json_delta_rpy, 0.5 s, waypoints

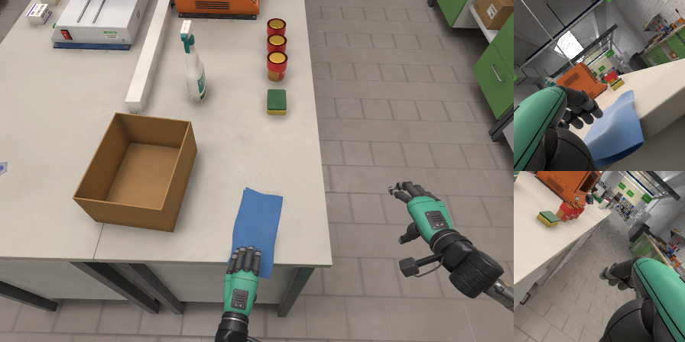R 467 -198 152, 41 6 -91, 90 13 41, 96, tips 15 -12 123, 21 106 124, 4 106 125, -12 107 122, -28 104 102. L 376 138 9, 70 -10 -71, -70 12 -71, 69, tips 15 -5 125, 21 -89 125, 4 -89 125, -13 -90 122, -27 -91 108. Camera 142 138 832, 54 -1 -84, 2 -100 2

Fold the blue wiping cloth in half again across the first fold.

{"right": {"position": {"x": 0.8, "y": 0.4, "z": -0.2}, "thumb": {"thumb_x": 0.1, "thumb_y": 0.3, "thumb_z": -0.2}, "index": {"index_x": 0.2, "index_y": -0.7, "index_z": 0.6}, "middle": {"middle_x": 0.0, "middle_y": 0.2, "middle_z": 0.0}, "ring": {"ring_x": 0.1, "ring_y": -0.6, "ring_z": -0.1}, "little": {"little_x": -0.3, "little_y": 0.5, "little_z": 0.0}}, "left": {"position": {"x": 23.1, "y": -0.1, "z": 17.0}, "rotation": {"roll": -0.1, "pitch": -1.1, "yaw": 0.0}, "grip": 0.73, "thumb": {"thumb_x": 0.1, "thumb_y": 0.3, "thumb_z": 0.0}, "middle": {"middle_x": 0.0, "middle_y": -0.1, "middle_z": 0.0}, "ring": {"ring_x": -0.1, "ring_y": -0.3, "ring_z": 0.0}, "little": {"little_x": 0.0, "little_y": -0.2, "little_z": 0.5}}}
